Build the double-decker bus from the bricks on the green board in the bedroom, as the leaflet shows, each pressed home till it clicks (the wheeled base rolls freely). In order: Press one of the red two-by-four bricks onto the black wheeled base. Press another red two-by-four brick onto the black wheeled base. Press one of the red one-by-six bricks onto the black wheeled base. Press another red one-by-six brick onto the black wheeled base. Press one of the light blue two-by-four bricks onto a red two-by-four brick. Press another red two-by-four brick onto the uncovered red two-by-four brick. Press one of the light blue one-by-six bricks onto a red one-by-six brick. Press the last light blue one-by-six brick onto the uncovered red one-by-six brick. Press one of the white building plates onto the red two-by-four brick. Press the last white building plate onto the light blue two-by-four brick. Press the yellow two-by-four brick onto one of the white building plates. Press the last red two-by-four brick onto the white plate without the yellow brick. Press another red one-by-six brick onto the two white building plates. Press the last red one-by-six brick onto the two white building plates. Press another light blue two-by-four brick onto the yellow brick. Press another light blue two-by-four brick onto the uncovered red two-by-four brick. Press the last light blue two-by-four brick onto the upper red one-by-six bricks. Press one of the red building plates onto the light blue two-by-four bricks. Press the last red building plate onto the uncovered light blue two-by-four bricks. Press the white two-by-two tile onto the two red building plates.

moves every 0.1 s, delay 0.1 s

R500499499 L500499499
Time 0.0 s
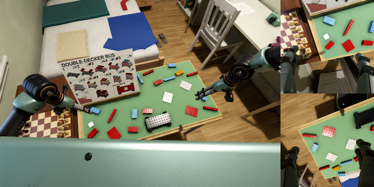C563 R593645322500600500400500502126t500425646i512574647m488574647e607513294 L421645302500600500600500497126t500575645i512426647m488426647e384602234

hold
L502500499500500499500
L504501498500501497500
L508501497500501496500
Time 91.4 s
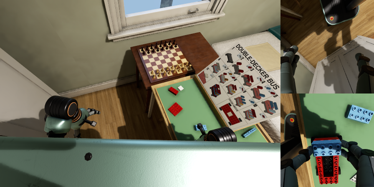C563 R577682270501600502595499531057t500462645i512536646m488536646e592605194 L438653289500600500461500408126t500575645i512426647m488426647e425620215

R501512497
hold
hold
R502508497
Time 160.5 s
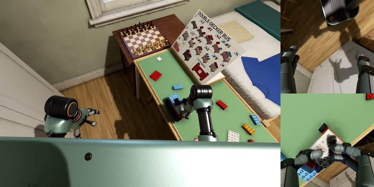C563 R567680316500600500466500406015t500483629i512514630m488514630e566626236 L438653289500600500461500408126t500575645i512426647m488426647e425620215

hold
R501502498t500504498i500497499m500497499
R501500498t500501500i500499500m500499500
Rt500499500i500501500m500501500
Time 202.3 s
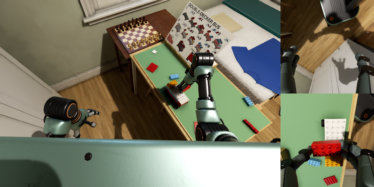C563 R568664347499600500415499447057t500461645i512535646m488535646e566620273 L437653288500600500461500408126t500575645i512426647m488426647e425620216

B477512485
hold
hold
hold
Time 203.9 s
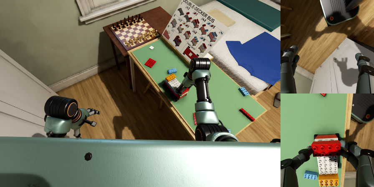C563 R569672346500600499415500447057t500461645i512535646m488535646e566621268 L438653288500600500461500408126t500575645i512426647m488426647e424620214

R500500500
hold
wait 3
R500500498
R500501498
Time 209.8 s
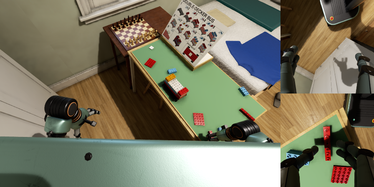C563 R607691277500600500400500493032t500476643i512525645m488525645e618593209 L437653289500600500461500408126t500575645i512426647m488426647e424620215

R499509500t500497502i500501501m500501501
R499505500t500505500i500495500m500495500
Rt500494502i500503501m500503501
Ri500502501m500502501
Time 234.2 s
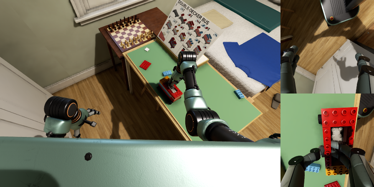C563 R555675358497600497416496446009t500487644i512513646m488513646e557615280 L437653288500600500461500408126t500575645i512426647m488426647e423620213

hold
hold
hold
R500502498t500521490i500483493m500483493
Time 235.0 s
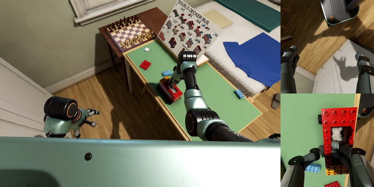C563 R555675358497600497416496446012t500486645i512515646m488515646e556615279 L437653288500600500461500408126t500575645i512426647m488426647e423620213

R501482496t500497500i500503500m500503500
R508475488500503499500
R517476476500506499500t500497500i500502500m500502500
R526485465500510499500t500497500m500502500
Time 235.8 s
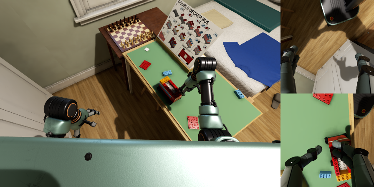C563 R573667336498600499406498465023t500479646i512519646m488520646e571623259 L437653288500600500461500408126t500575645i512426647m488426647e423620213

R533508457500512499500
R534509457500513500500
R534510456500513500500
R534510457500512499500
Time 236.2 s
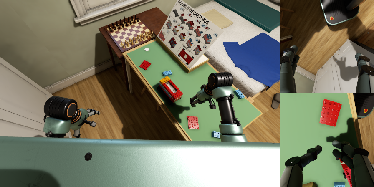C563 R587670319499600499401498483023t500479646i512520646m488520646e591620240 L437653288500600500461500408126t500575645i512426647m488426647e423620213

R534511457500512499500
R534512457500513500500
R534512457500513500500
R534513457500512500500
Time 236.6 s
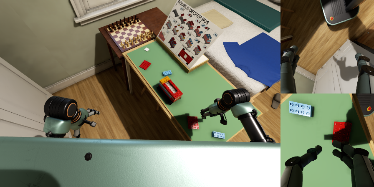C563 R601676302499600499400499501023t500479646i512520646m488520646e612605224 L437653288500600500461500408126t500575645i512426647m488426647e422620213

R533513458501512500500
R530514462501511499500
R524514468500509499500
R516513477500506500500
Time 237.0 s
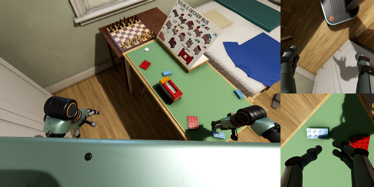C563 R613682287500600500401500516023t500479646i512520646m488520646e625586217 L437653288500600500461500408126t500575645i512426647m488426647e422620214

R509510487500503500500
R504506493500502500500
R501502497
hold
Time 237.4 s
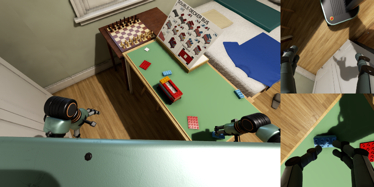C563 R616685283500600500402500520023t500479646i512520646m488520646e626584216 L437653288500600500461500408126t500575645i512426647m488426647e422620214

hold
R500501499t500496500i500504500m500504500
R501502498t500487500i500513500m500513500
R501503498t500479500i500521500m500521500
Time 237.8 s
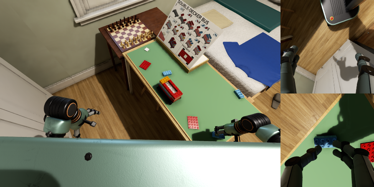C563 R616685283500600500402500519026t500478646i512521646m488521646e626585216 L437653288500600500461500408126t500575645i512426647m488426647e422620214

R501503498t500474500i500526500m500526500
R500504498t500479500i500522500m500522500
R500503498i500514500m500514500
R500503498
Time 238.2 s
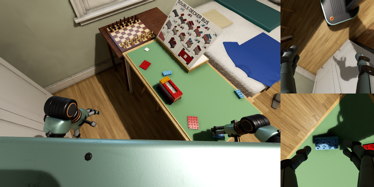C563 R617687283500600500402500519079t500451646i512547647m488547647e625586215 L437653288500600500461500408126t500575645i512426647m488426647e422620214

R500504499
R500509499
R499513499
R499513499
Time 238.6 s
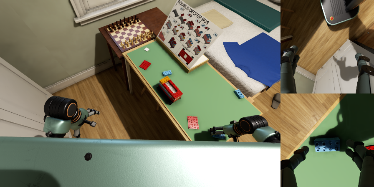C563 R617691282500600500402500519086t500448646i512551647m488551647e621591214 L437653288500600500461500408126t500575645i512426647m488426647e422620214

R499510499
R499505499
hold
hold
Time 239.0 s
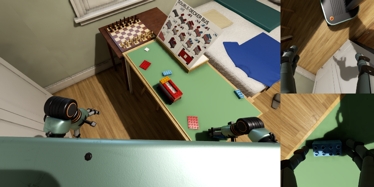C563 R617694282500600500402500519086t500448646i512551647m488551647e618595214 L437653288500600500461500408126t500575645i512426647m488426647e422620214

hold
Rt500506500i500496500m500496500
hold
R500499499i500496500m500496500
Ri500495500m500496500
Rm500496500
Rt500496500i500495500m500495500
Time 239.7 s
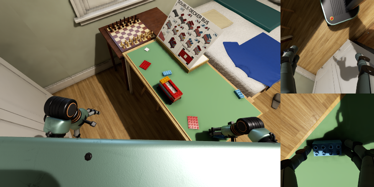C563 R617694282500600500402500519075t500454646i512546647m488546647e618595214 L437653288500600500461500408126t500575645i512426647m488426647e422620214

Ri500495500m500495500
Ri500495500m500495500
Ri500495500m500495500
Ri500495500m500495500
Ri500495500m500495500
Ri500495500m500495500
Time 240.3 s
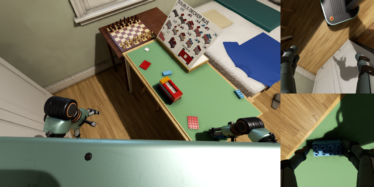C563 R617694282500600500402500519072t500450646i512539647m488539647e618595214 L437653288500600500461500408126t500575645i512426647m488426647e422620214

Ri500495500m500495500
Ri500495500m500495500
Ri500495500m500495500
Ri500495500m500495500
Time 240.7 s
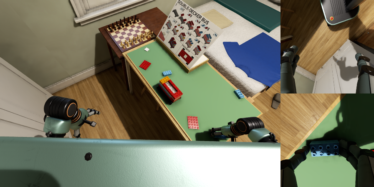C563 R617694282500600500402500519066t500450646i512533647m488533647e618595214 L437653288500600500461500408126t500575645i512426647m488426647e422620214

Ri500494500m500494500
Ri500494500m500494500
Ri500494500m500494500
Rt500507500i500496499m500496499
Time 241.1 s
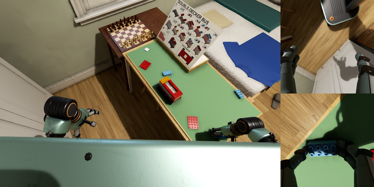C563 R617694282500600500402500519061t500449646i512527647m488528647e618595214 L437653288500600500461500408126t500575645i512426647m488426647e422620214

Rt500522498i500489496m500488496
Rt500534494i500481493m500481493
Rt500537493i500477492m500476492
Rt500536493i500474491m500474491
Rt500535493
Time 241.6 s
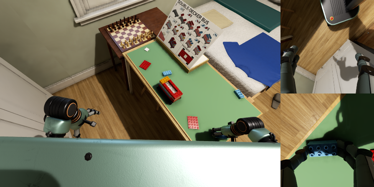C563 R617694282500600500402500519057t500453645i512527646m488527647e618595214 L437653288500600500461500408126t500575645i512426647m488426647e422620214

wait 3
R499494499
R499485499
R497471502501499500500
R493458506500498500500
R484451513500497500500
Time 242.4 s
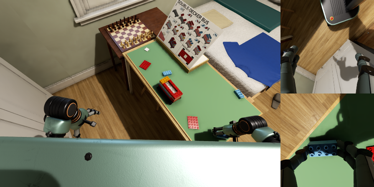C563 R617686283500600500402500519057t500453645i512527646m488527647e627583217 L437653288500600500461500408126t500575645i512426647m488426647e422620214

R476453520500495500500
R470461526500494500500
R465467531500493500500
R462474534500492500500
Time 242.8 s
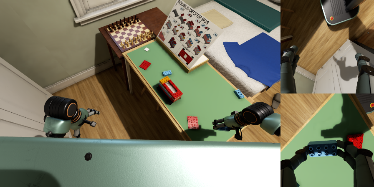C563 R609670291500600500401500513057t500453645i512527646m488527647e632577223 L437653288500600500461500408126t500575645i512426647m488426647e422620213

R461480535500491500500
R460485537500491500500
R459489538500491500500
R458491538499491500500
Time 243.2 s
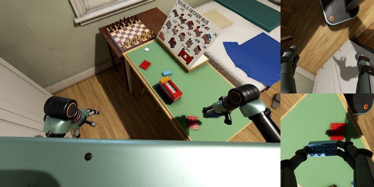C563 R593662306500600500400500501057t500453645i512527646m488527647e611606228 L437653288500600500461500408126t500575645i512426647m488426647e422620214

R457493539499491500500
R458496538500491500500
R457498538501491500500
R457499538501491500500
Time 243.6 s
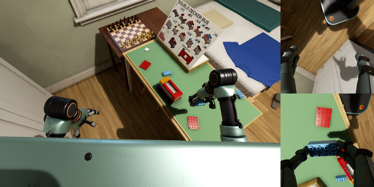C563 R575659324499600499401499486057t500453645i512527646m488527647e575624249 L437653288500600500461500408126t500575645i512426647m488426647e423620213

R457500539500491500500
R460503537500491499500
R464505533501492499500
R472507525501494500500
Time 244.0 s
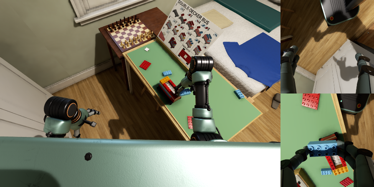C563 R560659338499600499403499475057t500453645i512527646m488527647e558623262 L437653288500600500461500408126t500575645i512426647m488426647e423620213

R481508516501496500500
R490507508
hold
hold
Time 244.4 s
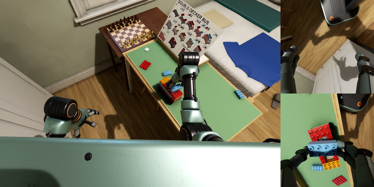C563 R552663346499600499405499469057t500453645i512527646m488527647e551620268 L437653288500600500461500408126t500575645i512426647m488426647e423620213

hold
B500499501
B503494509
B508484525
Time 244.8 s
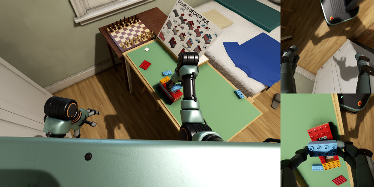C563 R552663346499600500405499469057t500453645i512527646m488527647e551620268 L437653288500600500461500408126t500575645i512426647m488426647e423620213

B514473544
B518465557
B520461562
R503501501 B519463558
